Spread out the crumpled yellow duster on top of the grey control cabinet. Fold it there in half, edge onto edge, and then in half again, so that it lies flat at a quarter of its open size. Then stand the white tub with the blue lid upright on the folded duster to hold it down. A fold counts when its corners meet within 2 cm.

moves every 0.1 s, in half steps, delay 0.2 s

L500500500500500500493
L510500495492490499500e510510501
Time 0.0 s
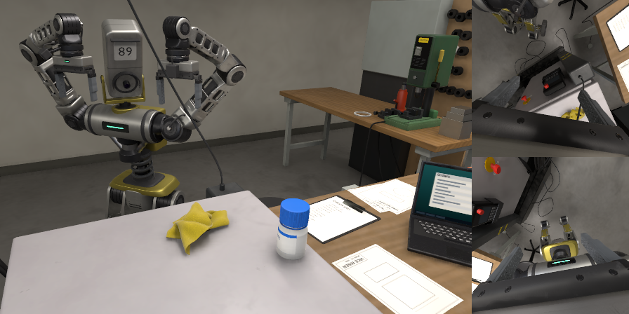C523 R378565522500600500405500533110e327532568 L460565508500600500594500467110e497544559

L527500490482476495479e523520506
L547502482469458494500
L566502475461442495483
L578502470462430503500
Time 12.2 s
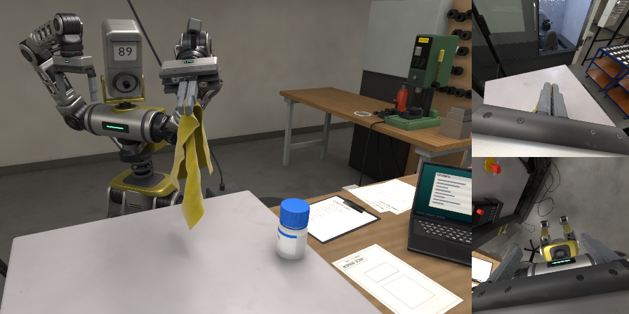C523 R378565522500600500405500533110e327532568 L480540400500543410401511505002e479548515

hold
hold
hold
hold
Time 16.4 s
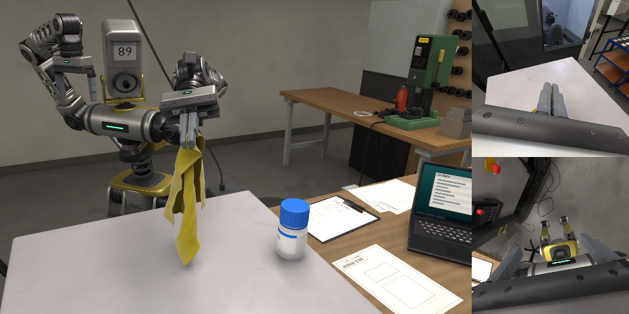C523 R378565522500600500405500533110e327532568 L483559400505546412402519504002e487550519

L522568570503502490500
L524568568509502489500
L524568568517502491500
L526568568528504496500
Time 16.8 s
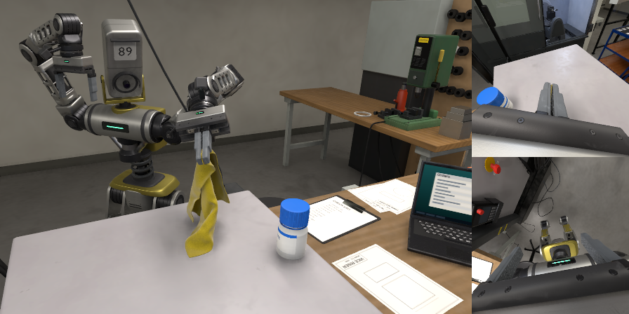C523 R378565522500600500405500533110e327532568 L488573416507548413404526506002e497549534

L526568568534508503500
L526568568531514512500
L526568568526516518500
L524568568518516519500
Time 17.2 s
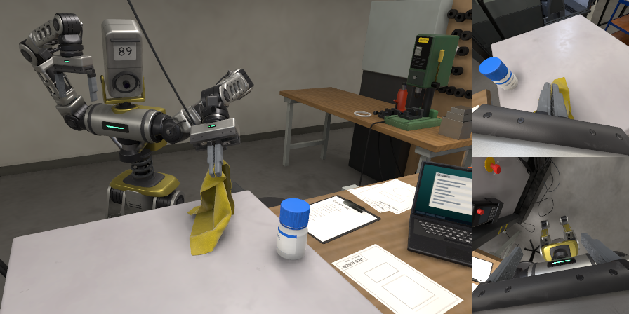C523 R378565522500600500405500533110e327532568 L493587430501565424404522517002e507557543

L524566568511516515500
L523562566509516513500
L523556564507514515500
L521546561503512516500
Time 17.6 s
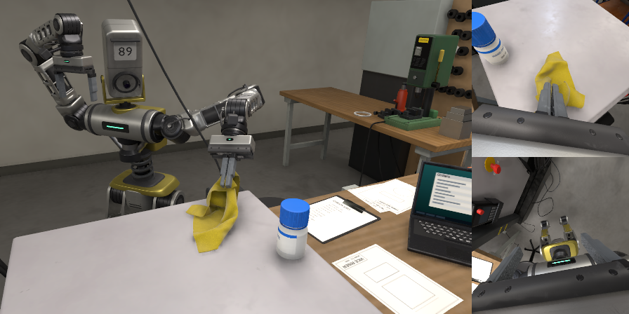C523 R378565522500600500405500533110e327532568 L498602445484570431405508530002e516570554

L519538557499512514500
L518530549495510512500
L515522539491506511540
L508514521492502505540
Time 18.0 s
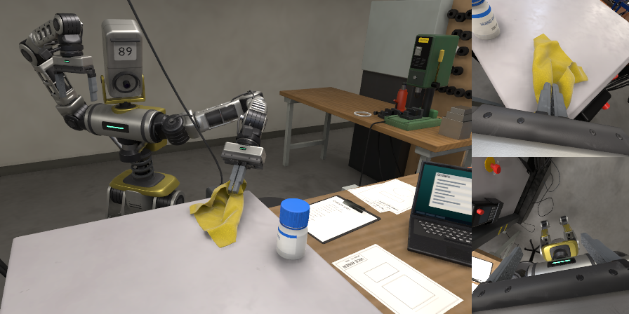C523 R378565522500600500405500533110e327532568 L502610457471567432407498538002e518577566

L503506508498500500539
hold
hold
hold
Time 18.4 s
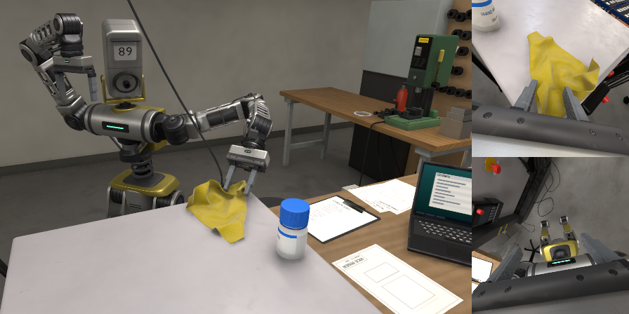C523 R378565522500600500405500533110e327532568 L503612460469564430408498538050e518579570

L500496500
L500476500508500495500
L500454496515500491497
L504438478523498482500
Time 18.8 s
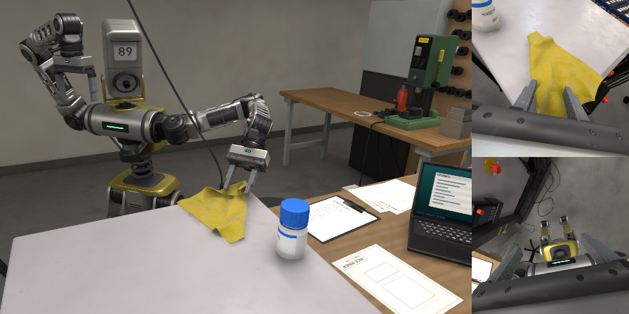C523 R378565522500600500405500533110e327532568 L504610460470566431408498538050e518578570

L510432455524496478500
L513444439519498486493
L515458435512500497500
L517466436506500504496
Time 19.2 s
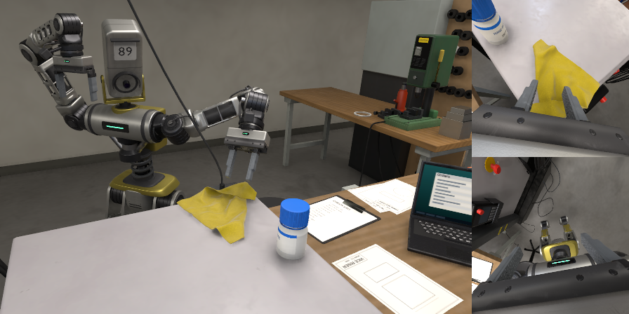C523 R378565522500600500405500533110e327532568 L505597451480580443407503537040e516570553

L513472441
L510478451498502502500
L504486472
hold
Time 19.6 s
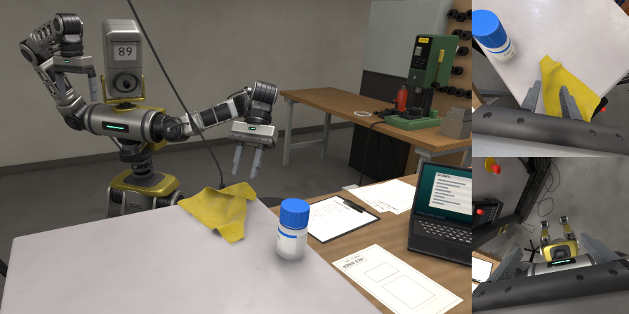C523 R378565522500600500405500533110e327532568 L508591439478581446407500538036e512568537

hold
hold
L490510499511504489507
L478520496524510478519
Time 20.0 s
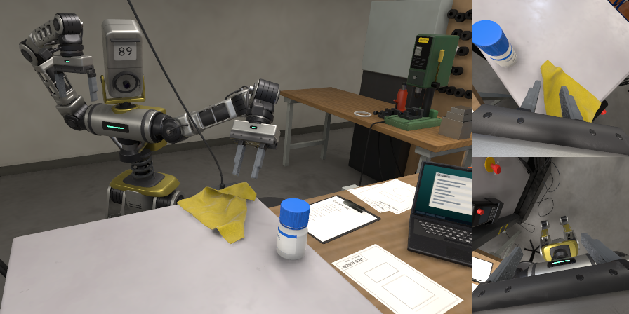C523 R378565522500600500405500533110e327532568 L508590438478581446408500538036e511568536

L465526495534516473500
L459532493538520473513
L455538494534524475500
L451542494530528479516
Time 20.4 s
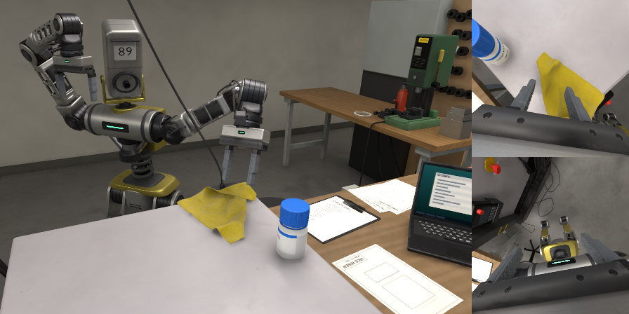C523 R378565522500600500405500533110e327532568 L502595437489594467413507549068e501559525

L447544494529532484500
L445548492527534486511
L451554492523530490500
L461556493519524492500
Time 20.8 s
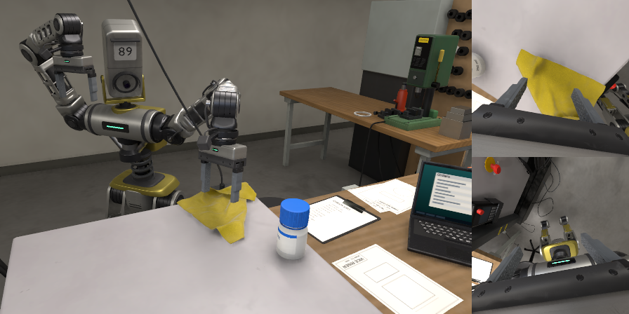C523 R378565522500600500405500533110e327532568 L491605436497599490428505569095e490558513

L478554498512514497500
L492548499504504500509
L502536500
L502524500
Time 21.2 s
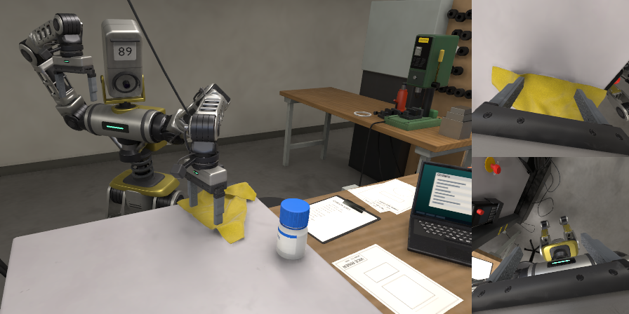C523 R378565522500600500405500533110e327532568 L485617435500600500436500577104e486561507

hold
hold
hold
hold
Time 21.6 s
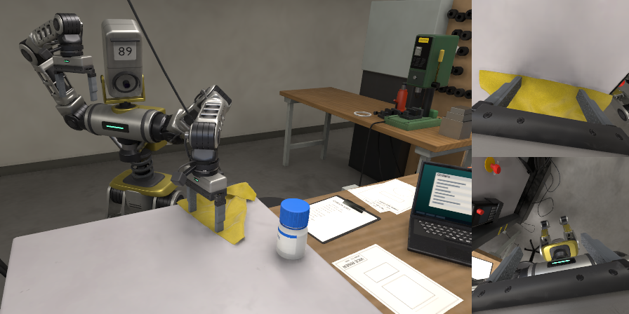C523 R378565522500600500405500533110e327532568 L485619435500600500436500577104e486562507

L520508504500504500500
L543506509500510500500
L561506513500516498500
L568506517502520498500
L570506518502518498500
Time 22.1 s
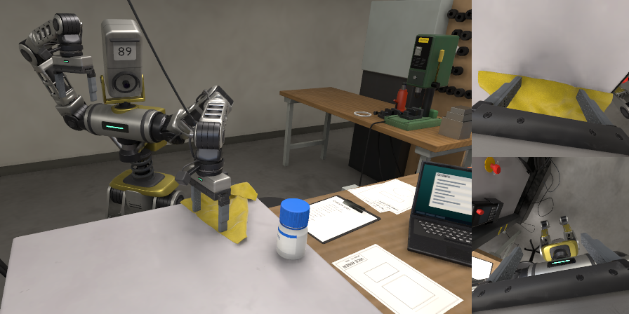C523 R378565522500600500405500533110e327532568 L491619436499600500440500580104e490563509

L570506520500516498500
L570506526500512500500
L571506528500508500500
L569506529500506498500
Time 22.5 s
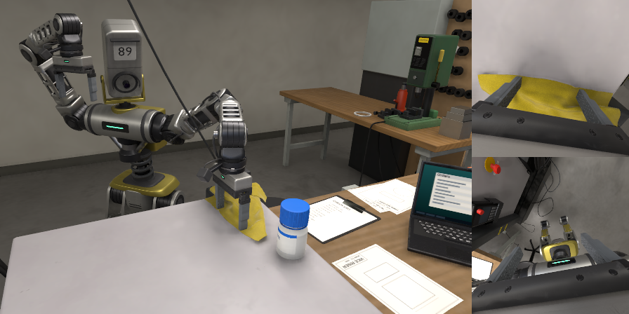C523 R378565522500600500405500533110e327532568 L505619440500600500451500587104e496566512

L567506529502506498500
L558506525
L548506520500504498500
L529506512
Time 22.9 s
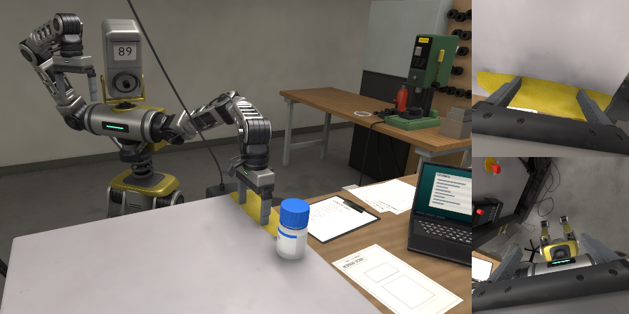C523 R378565522500600500405500533110e327532568 L518619446500600500455500589104e500568516

L514506505
hold
hold
hold
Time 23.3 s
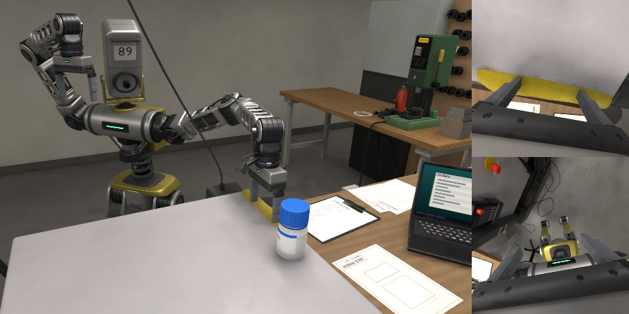C523 R378565522500600500405500533110e327532568 L523619448500600500456500590104e502569517

L504506500500500500500
hold
hold
hold
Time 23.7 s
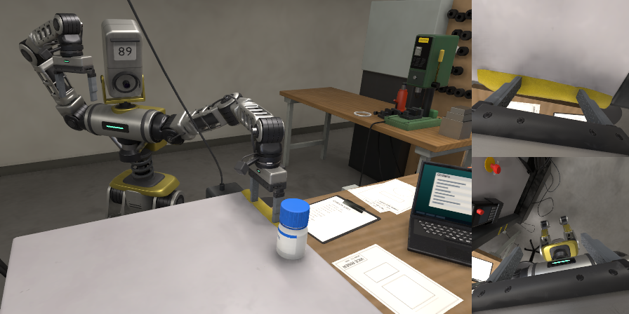C523 R378565522500600500405500533110e327532568 L523619448500600500456500590104e501569517

hold
hold
hold
hold
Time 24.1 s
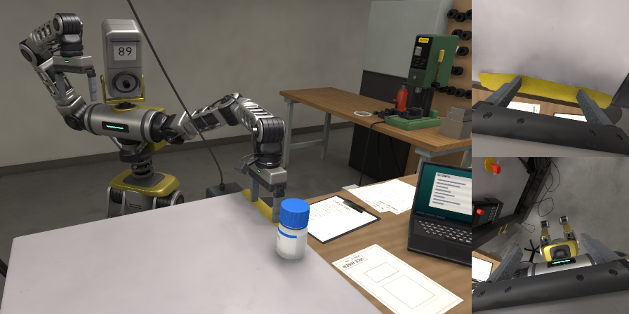C523 R378565522500600500405500533110e327532568 L523619448500600500456500590104e501569517

hold
hold
hold
hold
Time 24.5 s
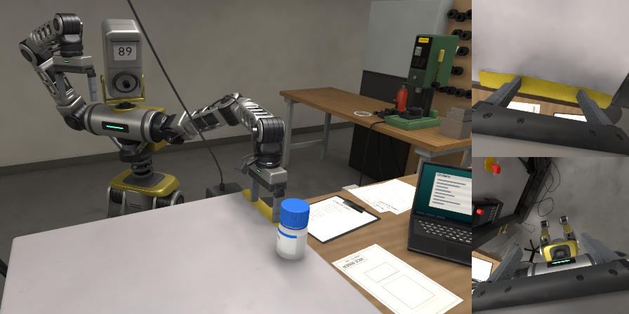C523 R378565522500600500405500533110e327532568 L523619448500600500456500590104e501569517

hold
hold
hold
hold
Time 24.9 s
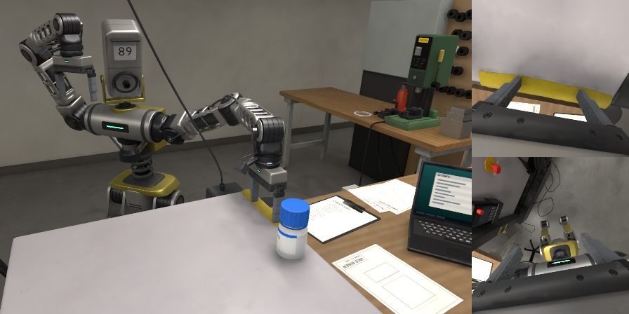C523 R378565522500600500405500533110e327532568 L523619448500600500456500590104e501569517

hold
hold
hold
hold
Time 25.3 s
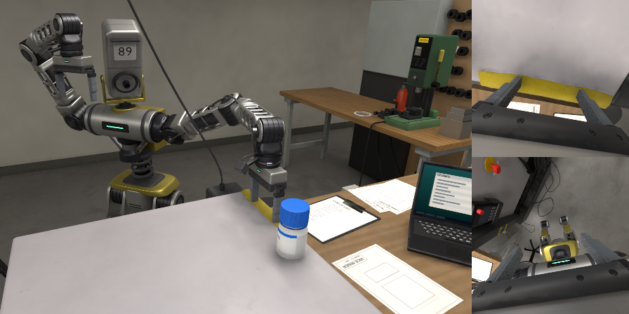C523 R378565522500600500405500533110e327532568 L523619448500600500456500590104e501569517

hold
hold
hold
hold
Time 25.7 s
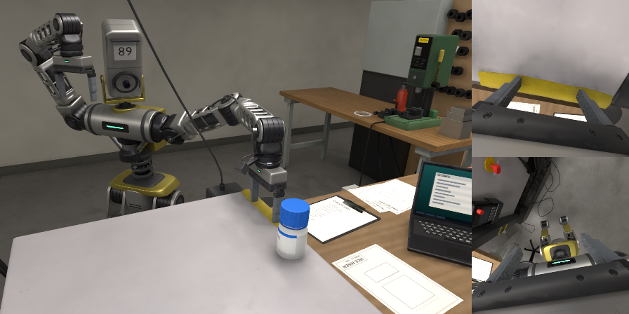C523 R378565522500600500405500533110e327532568 L523619448500600500456500590104e501569517

hold
hold
hold
hold
hold
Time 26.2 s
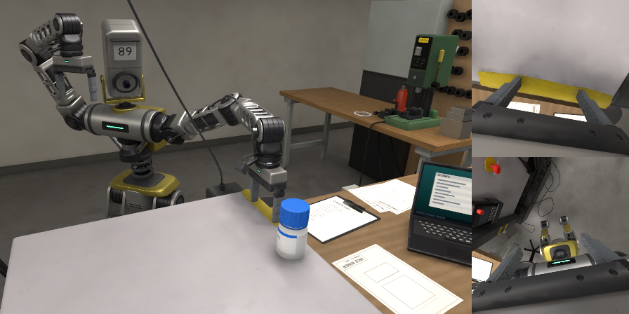C523 R378565522500600500405500533110e327532568 L523619448500600500456500590104e501569517

hold
hold
L508506505
L513506509
L511506507
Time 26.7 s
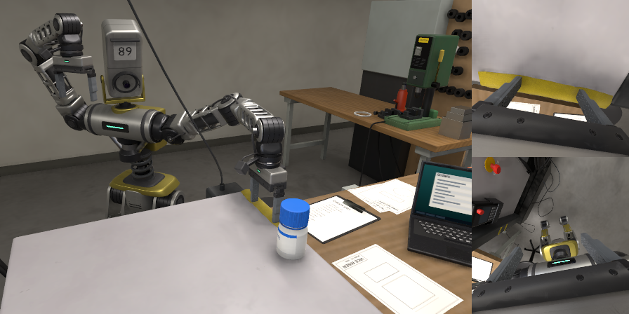C523 R378565522500600500405500533110e327532568 L523619448500600500456500590104e502569517

hold
hold
hold
hold
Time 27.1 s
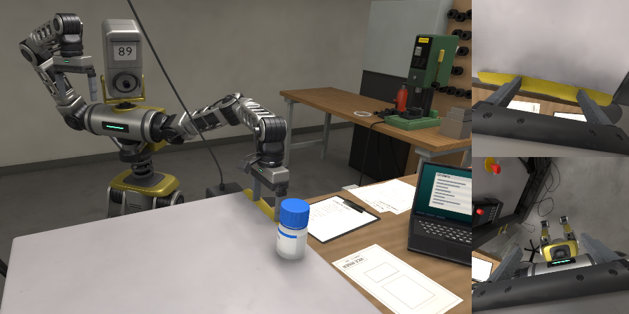C523 R378565522500600500405500533110e327532568 L524619449500600500456500590104e502569518

hold
hold
hold
hold
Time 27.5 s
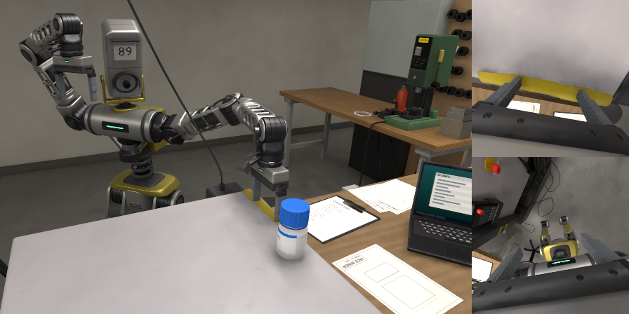C523 R378565522500600500405500533110e327532568 L524619450500600500456500590104e502569518

hold
hold
hold
hold
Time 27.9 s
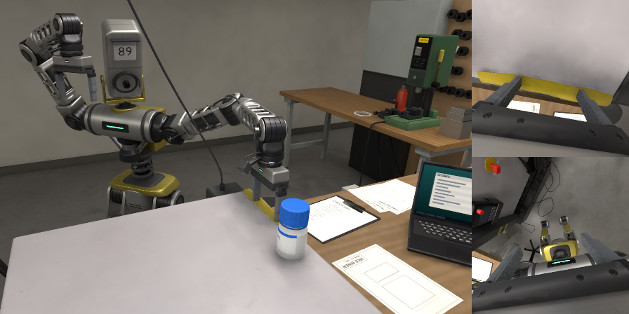C523 R378565522500600500405500533110e327532568 L524619450500600500456500590104e502569518

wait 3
L481506489
L456506477
L435506465
L427506460
